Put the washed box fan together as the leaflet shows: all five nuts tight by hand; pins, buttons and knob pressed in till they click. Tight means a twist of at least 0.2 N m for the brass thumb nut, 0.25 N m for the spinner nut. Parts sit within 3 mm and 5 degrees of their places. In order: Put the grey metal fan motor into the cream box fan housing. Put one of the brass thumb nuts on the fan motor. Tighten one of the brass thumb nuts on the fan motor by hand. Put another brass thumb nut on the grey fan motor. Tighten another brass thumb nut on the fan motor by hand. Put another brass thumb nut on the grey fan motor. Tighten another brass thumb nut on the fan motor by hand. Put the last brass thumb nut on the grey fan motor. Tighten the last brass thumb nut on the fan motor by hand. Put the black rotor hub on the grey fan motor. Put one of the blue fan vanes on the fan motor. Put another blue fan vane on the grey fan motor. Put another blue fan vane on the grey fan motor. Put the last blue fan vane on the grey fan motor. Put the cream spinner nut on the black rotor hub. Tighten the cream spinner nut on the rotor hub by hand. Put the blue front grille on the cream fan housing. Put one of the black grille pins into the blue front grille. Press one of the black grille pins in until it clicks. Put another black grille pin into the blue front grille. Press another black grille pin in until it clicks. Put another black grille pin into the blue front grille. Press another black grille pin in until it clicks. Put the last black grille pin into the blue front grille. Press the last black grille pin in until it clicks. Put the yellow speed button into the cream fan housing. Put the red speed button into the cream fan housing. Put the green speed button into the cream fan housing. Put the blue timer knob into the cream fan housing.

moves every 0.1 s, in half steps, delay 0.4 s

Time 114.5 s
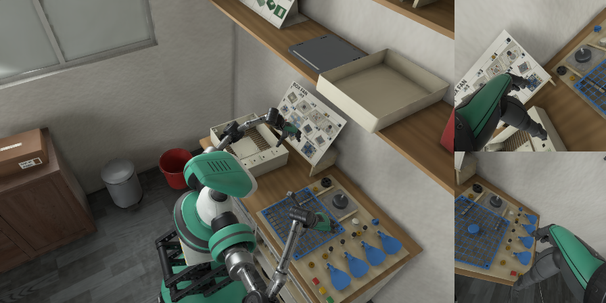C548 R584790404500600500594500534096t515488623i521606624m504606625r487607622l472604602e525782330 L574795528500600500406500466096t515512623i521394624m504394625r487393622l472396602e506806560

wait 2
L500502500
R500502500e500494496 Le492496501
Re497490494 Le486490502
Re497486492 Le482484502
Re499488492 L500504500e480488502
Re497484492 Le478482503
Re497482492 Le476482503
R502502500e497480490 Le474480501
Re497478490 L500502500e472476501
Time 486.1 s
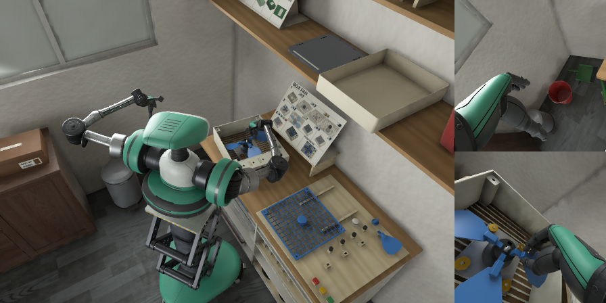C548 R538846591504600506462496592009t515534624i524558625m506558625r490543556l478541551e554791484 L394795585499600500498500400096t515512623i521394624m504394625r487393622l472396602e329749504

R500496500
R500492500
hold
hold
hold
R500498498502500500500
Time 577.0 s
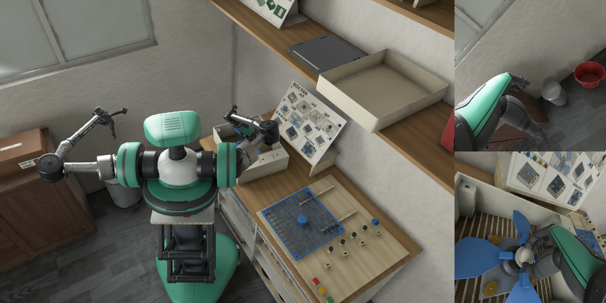C548 R528848587500600501596500470025t513526624i525566625m505566625r491540560l479540555e543773527 L346795552500600499541500409096t515512623i521394624m504394625r487393622l472396602e321749451

R500498498500446500500t500498500i500503500
R500500500500412500500t501495500i500505500m500505500r500500502l500500501e546476466
R500498500500396498500t501496500i499505500m501505501l500500502
R500498498500394498500t501498500r500500502
R500498498502394500500t501500500r499500502l500500502e561482434
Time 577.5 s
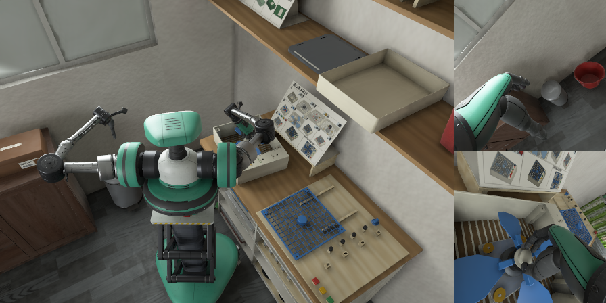C548 R528846587500600500594500465029t513524624i525568625m505568624r491540562l479540556e545772526 L346795552500600499541500409096t515512623i521394624m504394625r487393622l472396602e321749451

R500500498502394502500t501500500
R500500498500394500500r500500502
R502498500500402500500l500499501e543494426
R502498500502438500500
hold
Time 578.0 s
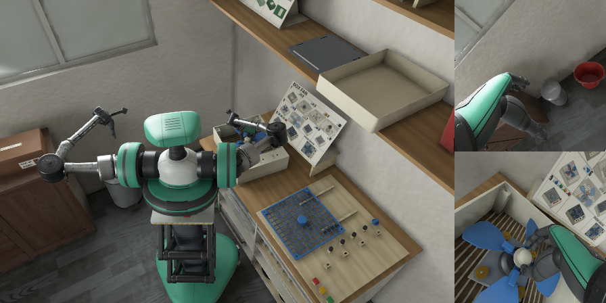C548 R528847587501600500576500565039t514520624i524574625m506574625r490540565l478540559e561767511 L346795552500600499541500409096t515512623i521394624m504394625r487393622l472396602e321749451

hold
hold
hold
hold
R498504500500500502500t500502500m500499500
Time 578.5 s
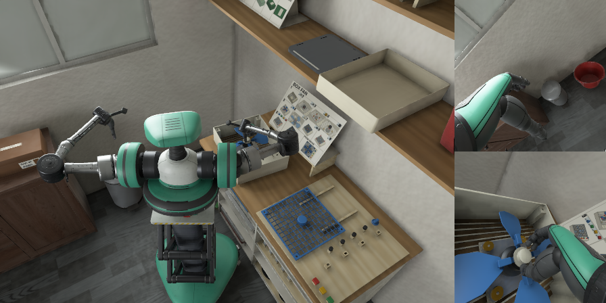C548 R528847587501600500538499592039t515520624i524574625m506574625r490540566l478539560e567766501 L346795552500600499541500409096t515512623i521394624m504394625r487393622l472396602e321749451

R496510500498500502500t501508499i500496500m500496499r500500498l501500499
R498510500498502502500t500504500m500495500r499500500l501500500
R500506500t500503500i500496500m500495500
R500502500500502500500t500497500i500496500m500499500r500500501
R500502500500510500500t500498500i500496500m500501500
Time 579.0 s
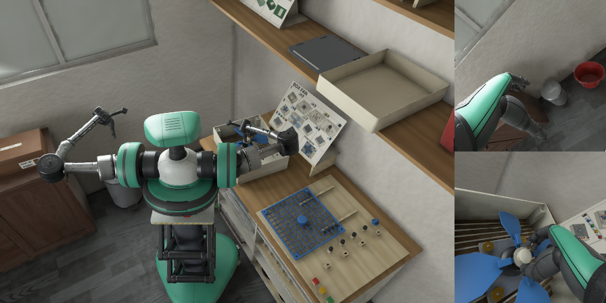C548 R528847587500600500539500592037t515521624i524574625m506573625r490540566l478539560e566766501 L346795552500600499541500409096t515512623i521394624m504394625r487393622l472396602e321749451

R500502500500548500500i500496500
R500502500498588500500t501508499i499497499m500496499r500500499l500500499e462502565
R500500500498608500500t502520496i498492498m499490497r500500497l500500498
R500500500498612500500t503529491i498487496m499485495l501500497
R500500500498612500500i498486496r500500497e436514572
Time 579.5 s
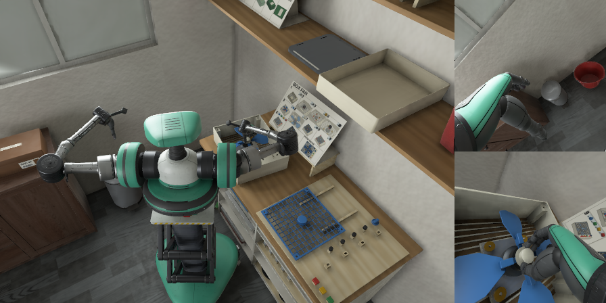C548 R528848587499600500553501585031t515522624i524568625m506570625r490540566l479539560e565767504 L346794552500600499541500409096t515512623i521394624m504394625r487393622l472396602e321749451

R502500500498612500500t503529489i498484495m500485494r500500497l501501497
R502500500496612498500r500500497
R500500498496602500500t502522493i498488497m500489496l500500499
R500492498498562500500t501508498i499496499m500496499r500500501l500499501
R500486498498518500500t500499500i500501500m499500500r500500502e491492505
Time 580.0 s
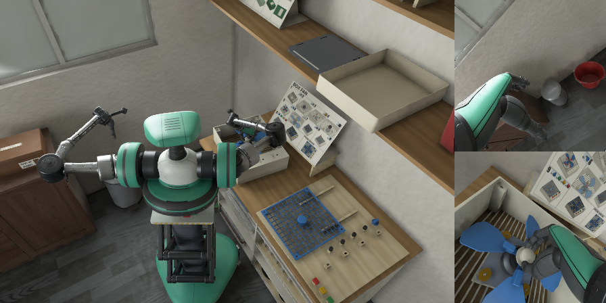C548 R528848587499600501599501510025t515527624i524567625m506568625r490540563l479539557e549770523 L346795552500600499541500409096t515512623i521394624m504394625r487393622l472396602e321749451

R500486498500492500500t500499500i500501500m499501500
R500488498502478500500t500499500i500502500m500502500
R500498498502446500500t500497500i500503500m500503500
R498500502502412500500t500495500i500505500m500504500r500500502l500500502
R500500502502396500500m500503500e557474453
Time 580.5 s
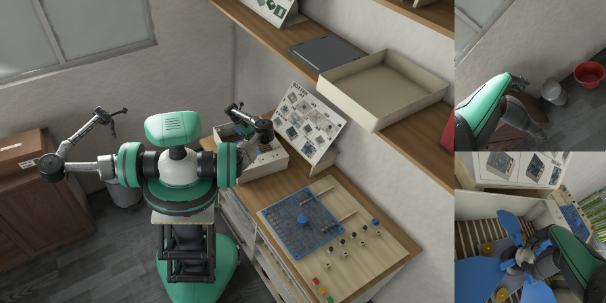C548 R528847588499600499589500454028t515525624i524568625m506568625r490540562l479539556e542772528 L346794552500600499541500409096t515512623i521394624m504394625r487393622l472396602e321749451

R500498498502394500500i500503500m501502500
R500498498502394500500r500500502l500500502
R500498498502392500500e558486427
R500498498502392500500r500501501
R500500498502400500500t500502500i500498500m500499500
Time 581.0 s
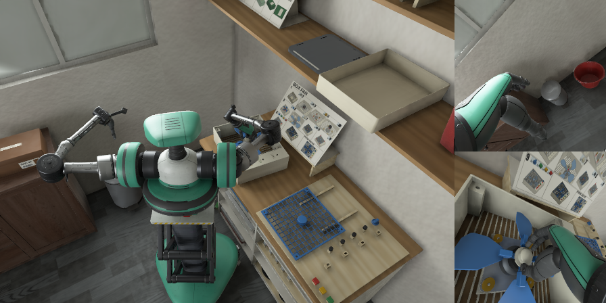C548 R528846587499600500596501529038t515520624i524573625m506573625r491540564l479539558e554768518 L346795552500600499541499409096t515512623i521394624m504394625r487393622l472396602e321749451

R500506498502438500500t501505500m500498500
R500510500t500501500
R500510502t500504500i500495500m500495500
R500506502500504502500m500495500
Ri500495500m500495500
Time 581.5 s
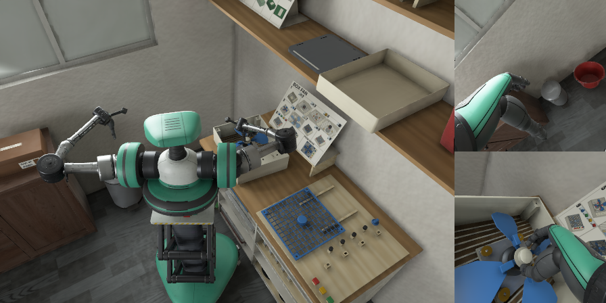C548 R528847587500600499542501591036t515521624i524573625m506573625r491540566l479539560e566766501 L346795552500600499541500409096t515512623i521394624m504394625r487393622l472396602e321749451

R502502498500510500500t500503499i499498499m500498499
R500502500500548500500t501515496i499493498m500492497r499500498l500501498e482498534
R500502500498588500500t503526492i498488497m499487495r500500497l501500497
R500500502498608500500t503528490i498485496m499485494r500500497l501500497
R500502502498612500500t504529490m499485494r500500497l501501497e439510578
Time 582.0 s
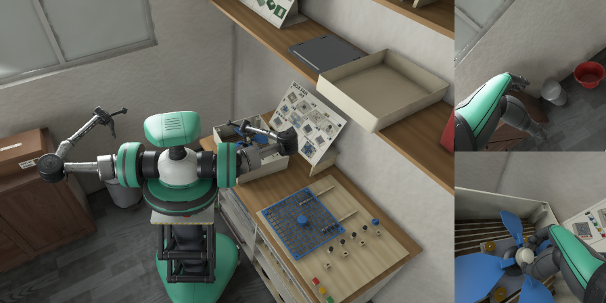C548 R528848587499600500541500591029t515524624i524568625m506569626r491540566l479539560e566767502 L346795552500600499541500409096t515512623i521394624m504394625r487393622l472396602e321749451

R502502500498612500500i498485495m500485494r500500497l501500498
R502502500498612500500r500500497l500500498
R502502500496612500500i497486496r500500497l500500498e436526554
R500500498496604500500t503523493i498490497m499489496
R500494498496564500500t501508498i499497499m500496499r500500501l501500500
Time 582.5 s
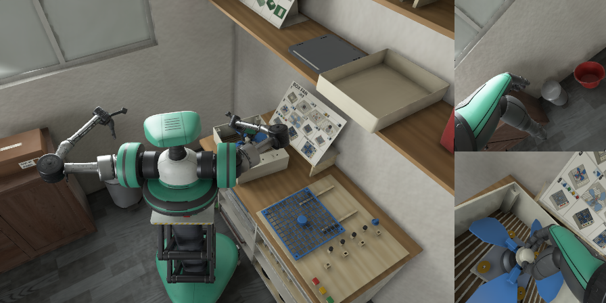C548 R528848587499600501595501531025t514527624i524566625m506568625r490540561l479540555e553769519 L346795552500600499541500409096t515512623i521394624m504394625r487393622l472396602e321749451

R500488498498518500500t500499500i501500500m500501500l500500502
R500486498500492500500t500499500i500501500m500501500
R500488498502478500500t500499500i500501500m500502500l500500501
R500496500502446500500t500498500i500502500m500503500e528482482
R500500502502412500500t500495500i500506500m500505500r500500502l500500502
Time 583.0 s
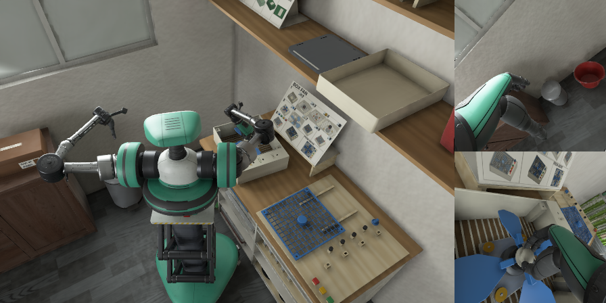C548 R528848587499600499589500454028t514525624i525567625m507569625r491540560l479540554e542774528 L346795552500600499541499409096t515512623i521394624m504394625r487393622l472396602e321749451

R500500500502396500500i499505500m500503500l501499502
R500498498502394500500t501497500r500500502l500499503e559476442
R500498498502394500500r500500502l500500502
R498498498502394500500i500501500l500500502
R498498498502394500500r500500502
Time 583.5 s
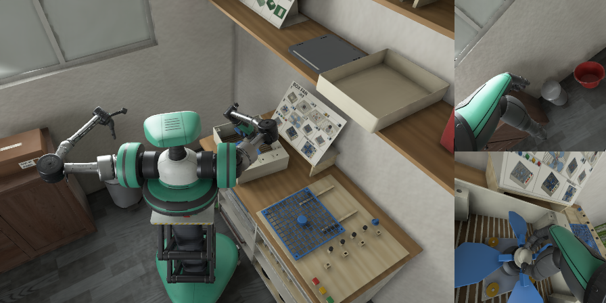C548 R528846588499600500599501510037t514521624i525572625m506573625r491540562l479539556e551769521 L346795552500600499541499409096t515512623i521394624m504394625r487393622l472396602e321749451

R500500498502400500500t500502500i500499500m500499500r499500502e543494426
R502506500502438500500t500505500i499498500m500498500
R502510500t500501500i500499500
R500512500t500504500i500496500m500495500
R500506502i500496500m500495500
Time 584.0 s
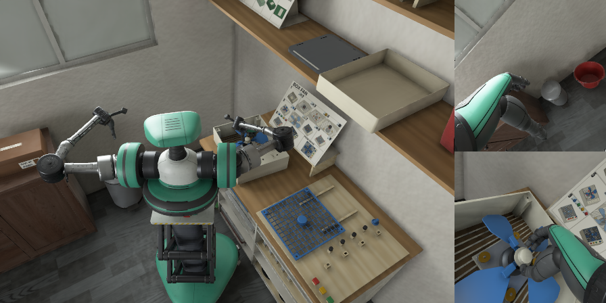C548 R528846587500600499555501583038t515520624i524574625m506573625r491540565l479539559e565766503 L346795552500600499541500409096t515512623i521394624m504394625r487393622l472396602e321749451

Ri500496500m499500500
R500502500500510500500t500498500i500496500m500501500
R500502500500548502500t500499500i500498500m500499500
R500502502498588502500t501511498i499496499m500493498r500500499l500500499e463502563
R500502502498608500500t502520495i499491497m500489496r500500497l501500497
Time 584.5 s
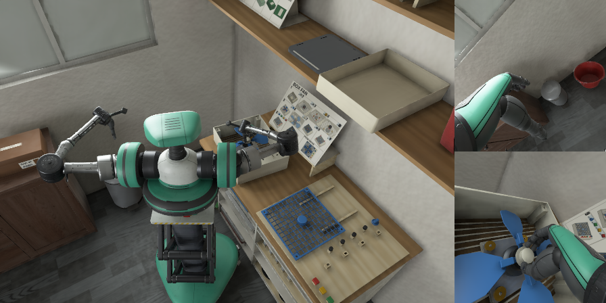C548 R528848587500600500540500592029t515524624i524569625m506569625r490540566l479539559e566767501 L346795552500600499541499409096t515512623i521394624m504394625r487393622l472396602e321749451

R500500500498612498500t502526492i498488496m500487495
R500500500498612498500t503528490i498488496m499486495r500500497l501501497e436516572
R502500500496612500500t504529490i498487497r500500497
R502500498496612500500t504528490l500500498
R502498498496604500500t503522493i498490497m500489496l500500498e443522541
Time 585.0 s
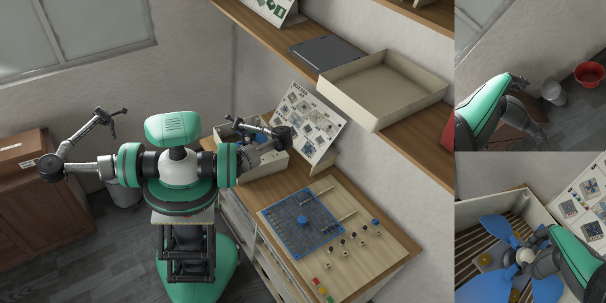C548 R528849587499600500591501541026t514526624i524566625m506568625r490540563l479539557e556769516 L346795552500600499541500409096t515512623i521394624m504394625r487393622l472396602e321749451

R500492498498564500500t500508498i499497499m500497499r500500501l501500500
R500484498500518500500t499500500i500500499m500501500l500500501
R500484498500492500500t499499500i500501500m500501500
R500488498502476500500t499499500i500501500m500502500l500500501
R500498500502444500500t500496500i500504500m500504500r500500501
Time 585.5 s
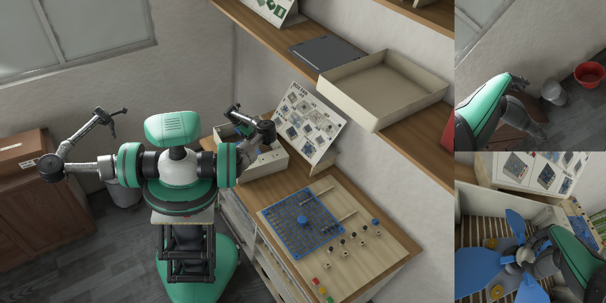C548 R528848588499600500589501453026t515526624i524567625m505568625r490540560l479540554e542774528 L346795552500600499541500409096t515512623i521394624m504394625r487393622l472396602e321749451

R500500502502412500500t500495500i500505500m501504500r500500502l500500502e546478466
R500500500502396498500r500501503
R500498498502394500500r500500502l500500502
R498498498502394500500t501499500i500501500m500501500r500500502e559480434
R500498498502394500500r500500502l501500502
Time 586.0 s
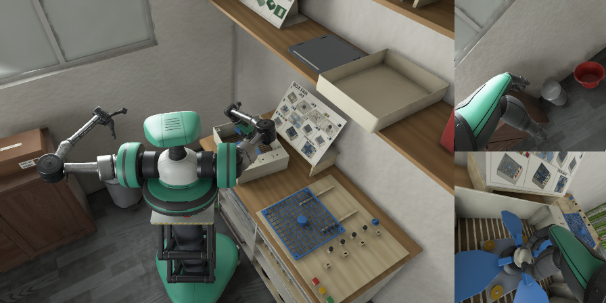C548 R528846587499600500598501481032t514523624i524570625m505572625r490540562l478539556e548771524 L346795552500600499541500409096t515512623i521394624m504394625r487393622l472396602e321749451

R500498498502394500500
R500500498502400500500
R500498500502436500500
R502498500
hold
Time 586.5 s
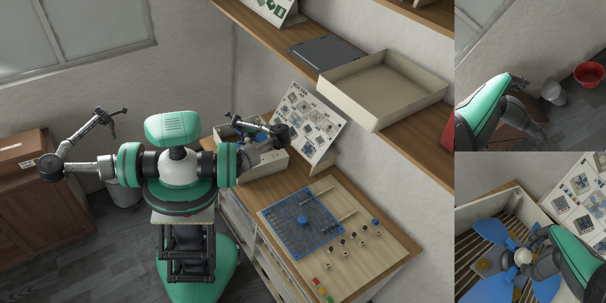C548 R528846587500600499570501571038t515520624i524573625m506574625r490540566l479539559e563767506 L346795552500600499541500409096t515512623i521394624m504394625r487393622l472396602e321749451

hold
R500508500t500501500i500498500m500498500
R500514500t500505500i499498500
R500512500500502502500t500501500i500499500
R500506500t500504500i500496500m500495500
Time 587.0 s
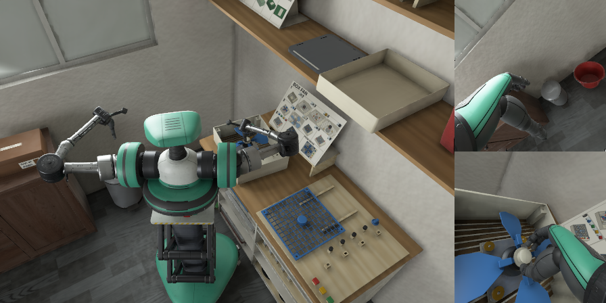C548 R528846587500600500539500592038t515520624i524573625m506574625r490540566l479539559e567767500 L346795552500600499541500409096t515512623i521394624m504394625r487393622l472396602e321749451

R500502500500502500500
R500500500500510500500t500503500i500496500m500495500e495494511
R500500500500548500500t500498500i500496500m500501500e480498537
R500502502498588500500t500507499i499498500m500496499r500500499
R500502502498608500500t502519495i498492498m500490496r500500497l500500498e447508579
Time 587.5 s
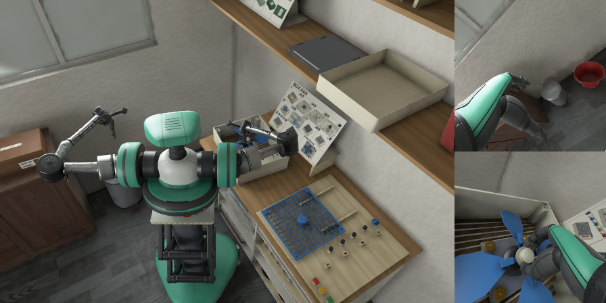C548 R528849587499600500540500592031t515524624i524570625m506570625r490540566l479539559e566768501 L346795552500600499541500409096t515512623i521394624m504394625r487393622l472396602e321749451

R500502500498612500500t503530490i498487496m500485494
R500500500498612498500t504529489r500500497l501500497
R502500500496612500500t504530489i498486495m499485494r500500497e435518564
R502500500496612500500i498486496r500500497l501501498
R502500498496604500500t503522493i498490497m499488496l500500498
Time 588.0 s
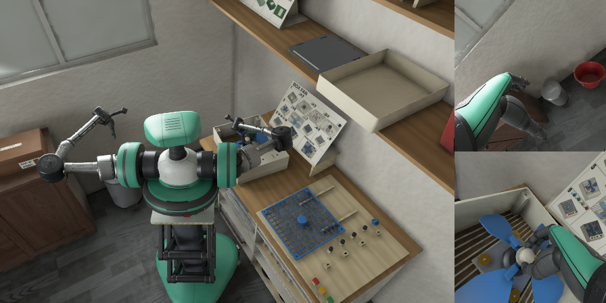C548 R528849587499600500587501550027t514526624i523567625m506568625r490540564l479539558e556769516 L346795552500600499541500409096t515512623i521394624m504394625r487393622l472396602e321749451

R500492498498562500500t501508498i500497499m500496499r500500501l500500501
R500484498t500499500i500501500m501501500
R500484498500492500500i500501500m501501500
R500490498500478500500t500499500i500502500m501502500
R500498500502444500500t500496500i500505500m500505500r500500501e528482480
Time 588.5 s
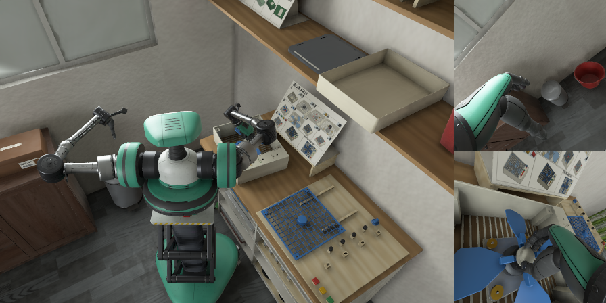C548 R528849588499600500590501456026t515526624i524567625m506568625r490540561l479540555e542774528 L346795552500600499541500409096t515512623i521394624m504394625r487393622l472396602e321749451

R500500500502412500500t500495500i500505500r500500502l500500502
R500498500502396500500
R500500498502394500500r500500502e558480445
R498498498502394500500r500500502l500500501
R498498498502394500500
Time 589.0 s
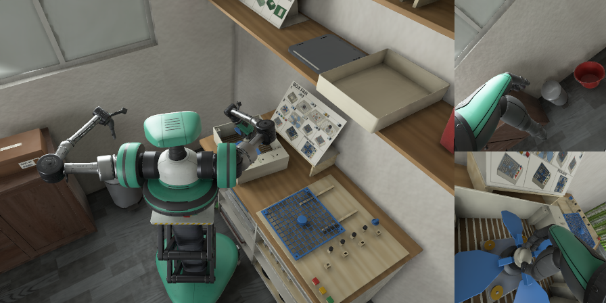C548 R528846588499600500600501491035t515522624i524572625m507573625r490540563l479540557e548771524 L346795552500600499541499409096t515512623i521394624m504394625r487393622l472396602e321749451

R500500498502394500500l500499501e553490423
R502500498502400500500t500501500i500499500m500498500
R500506498502438500500t501504500
R500510500t500501500
R500512502t500503500i500496500m500495500
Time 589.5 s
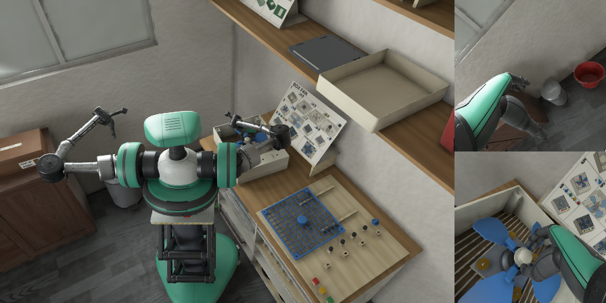C548 R528847587500600499563501578038t515521624i524573625m507574625r490540566l479539559e563767507 L346795552500600499541499409096t515512623i521394624m504394625r487393622l472396602e321749451

Rt500503500
R500502500500502502500i500496500m500495500
R500500500500510502500t500498500i500496500m500501500
R500502500500548500500i500496500
R500502500498588500500t500506499i499498500m499496499e462504565
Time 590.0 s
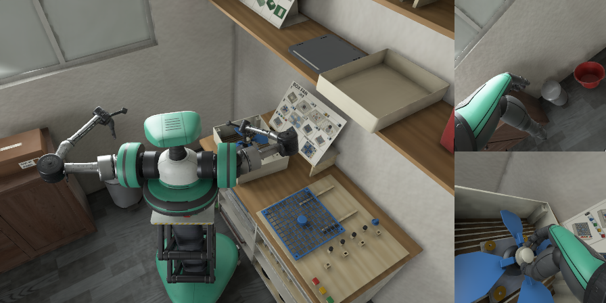C548 R528849587500600500539500592031t515524624i524570625m507570625r490540566l478539560e566767501 L346795552500600499541500409096t515512623i521394624m504394625r487393622l472396602e321749451

R500502500498608500500t501519496i498493498m499489497r500500498l501501498
R500500502498612500500t503529491i498487496m499485494r500500497l501500497
R500500500498612500500t504529490i498486495m500485494l501500497e436514572
R502500500498612498500t504529490i498486496m500484494r500500497l500500497
R502500500496612498500r500500497
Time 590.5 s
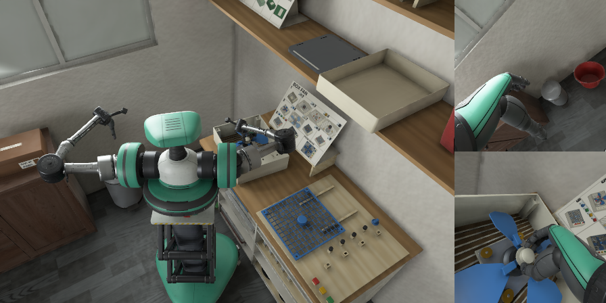C548 R528849587499600500575501566028t515525624i524567625m506569625r490540566l479539560e560768512 L346795552500600499541500409096t515512623i521394624m504394625r487393622l472396602e321749451

R500500498496604500500t503523493i498490497m499488496r500500498
R500492498498564500500t501508498i499497499m500496499r500500501l500500501
R500484498500518500500t500499500i500501500m500501500r500500502e491492509
R500484498500492500500i500501500m500501500
R500488498500478500500t500499500i500501500m500502500
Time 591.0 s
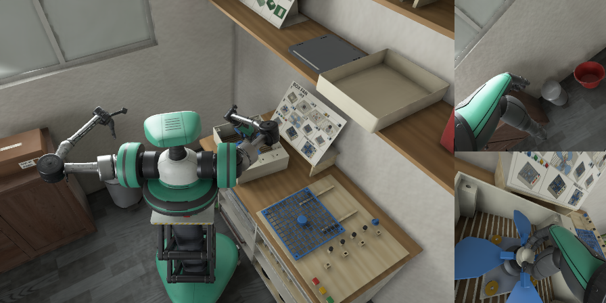C548 R528849588499600500595501470025t514526624i524566625m506568625r491540561l479539555e543775527 L346795552500600499541500409096t515512623i521394624m504394625r487393622l472396602e321749451

R500498498500444500500t500497500i500503500m500503500r500500501
R500500502502412500500t500495500i500505500m500504500r500500502l500500502
R500500500502396500500i500505500e557476453
R500498498502394500500m500502500r500500502
R500498498502394500500l500500502
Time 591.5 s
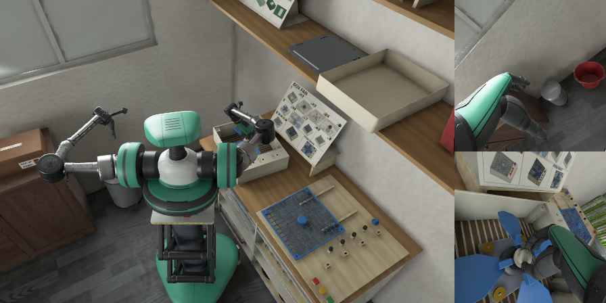C548 R528846587499600500596501472030t514524624i524569625m506570626r491540563l479539556e545772526 L346795552500600499541500409096t515512623i521394624m504394625r487393622l472396602e321749451

R498498498502394500500r499501501e556482429
R498498498502394500500
R500498500502400500500t501501500i499498500m500498499
R502506500502438500500t501504500m500497499
R502514500t500501500m500498500
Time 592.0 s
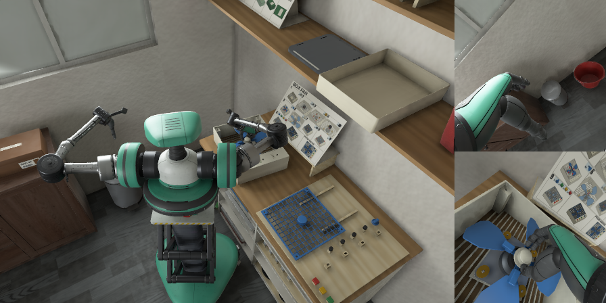C548 R528847587500600499577501564038t514520624i524574625m506574626r490540566l478539559e561767511 L346795552500600499541500409096t515512623i521394624m504394625r487393622l472396602e321749451

R500514500t500504500i500496500m500496500
R500506502500502502500i500496500m500496500
R500502500500502502500t500503500i500496500m500495500
R500500500500510502500t500498500i500495500m500501500
R500502500500548500500t501506499i500497499m500497499
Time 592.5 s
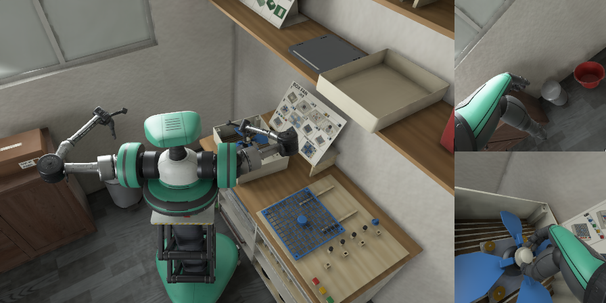C548 R528848587500600499539500592034t515523624i523572625m506571625r490540566l478539560e566767501 L346795552500600499541500409096t515512623i521394624m504394625r487393622l472396602e321749451

R500502500498588500500t502519496i499492498m500491497r500500497l501500498e462504565
R500502500498608500500t503528491i498488496m500487495
R502502500498612500500t503528490i498486495m500485494r500500497l501500497
R502502500498612500500r500500497e436516572
R502502500496612498500i498487496l501500498
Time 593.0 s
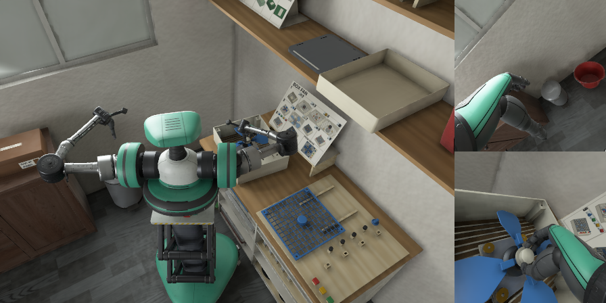C548 R528849587499600500567501574027t515526624i524567625m506569625r490540565l479539559e562768508 L346795552500600499541500409096t515512623i521394624m504394625r487393622l472396602e321749451

R502502500496612498500r500500497l500500498
R502500498496604500500t502521493i498490497m499489496e443524541
R500492498498564500500t501507498i499497499m500496499r500500501l500500501
R500484498500518500500t500499500i500501500m500501500
R500484496500492500500t500499500i500501500m500501500
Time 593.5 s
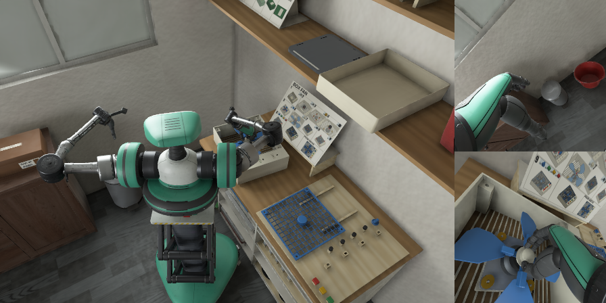C548 R528849588499600500598501479025t515527624i524566625m507568625r490540561l479540555e546773525 L346795552500600499541500409096t515512623i521394624m504394625r487393622l472396602e321749451

R500488498500478500500t500499500i500501500m500502500
R500496500502446500500t500496500i500504500m500504500r500500501
R500498502502412500500t500495500i500505500m500504500r500500502l500500502e548476464
R500500500502396500500
R500500498502394500500r500500502
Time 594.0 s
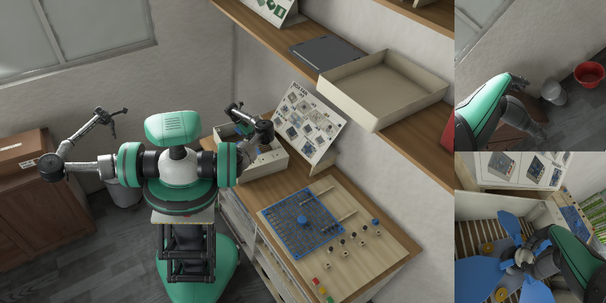C548 R528846587499600499592500460028t515525624i525568625m506570625r490540562l479540556e543774527 L346795552500600499541500409096t515512623i521394624m504394625r487393622l472396602e321749451

R500498498502394500500i499501500r500500502l500500501e561480434
R500498498502394500500r500500502
R498498498502394500500l501500501
R500498500502400500500
R502498500502438500500
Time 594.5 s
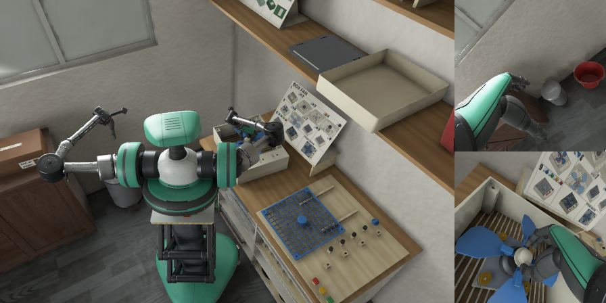C548 R528847587500600500588501548038t515521624i524573625m506574625r490540564l478540558e558768514 L346795552500600499541500409096t515512623i521394624m504394625r487393622l472396602e321749451

R502498500502478502500
hold
hold
R502510500t500501500i500499500m500498500
R502516500t500503500e497498506
